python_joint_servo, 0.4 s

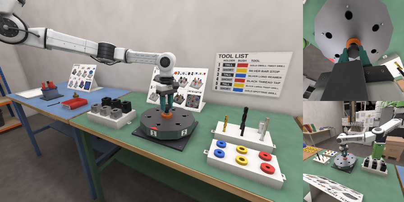R joints 44 72 82 49 -71 -85 -138, 521 -597 130, 0 0 -100, 72 -69 0, 34. Torso joints 554. Base. Camera -125 -709 415, 90 26 -36, 27 -96 -4
arm.servo_j([0.763, 1.261, 1.423, 0.848, -1.244, -1.475, -2.412])
arm.gripper.move(0.034)
torso.move(0.554)
base.move(0.000, 0.000, 0.000)

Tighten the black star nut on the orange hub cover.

arm.servo_j([0.761, 1.261, 1.424, 0.849, -1.243, -1.474, -2.352])
arm.gripper.move(0.000)
